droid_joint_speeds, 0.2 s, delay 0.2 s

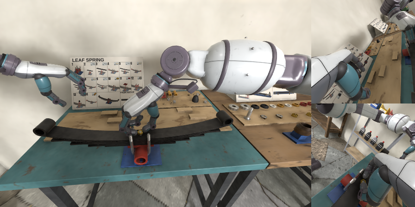R joints 136 42 -91 115 125 -59 -42, 573 28 98, -2 7 -100, -32 95 7, 6, tips 24 39 133, 27 77 135, 9 54 92. L joints -21 106 68 110 117 -45 -20, 718 298 170, 17 -20 -97, -63 73 -26, 57, tips 21 -19 153, 30 -97 155, 6 -96 155. Torso joints 272. Base. Head -4 31. Camera 270 -6 394, 85 -6 -52, -7 -100 0

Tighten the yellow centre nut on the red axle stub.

[0.00, 0.00, 0.00, 0.00, 0.00, 0.00, 0.00, 0.99, 0.003, -0.002, -0.005, 0.005, -0.011, -0.003, 0.000, 0.000, 0.000, 0.00, 0.00, 0.00, 0.00, 0.00, 0.00, 0.00, 0.52, 0.000, 0.000, 0.000, 0.000, 0.000, 0.000, 0.000, 0.000, 0.000, 0.000, 0.000, 0.000, 0.00, 0.00, 0.00]
